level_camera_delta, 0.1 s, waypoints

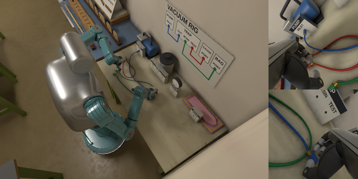R 69 1175 598, 12 98 -13, 72 1 69, 14, tips 17 26 106, 18 67 107, 6 43 74. L -176 1115 870, -15 98 12, -61 0 -79, 14, tips 17 -26 107, 17 -68 108, 6 -43 74. Base. Camera 1179, -5 87 49, 100 6 0

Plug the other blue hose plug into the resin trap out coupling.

R500503500500500500499t501500500i500500499m500500500 L500500500500500500499t500500500i500500500m500500499 B500499500
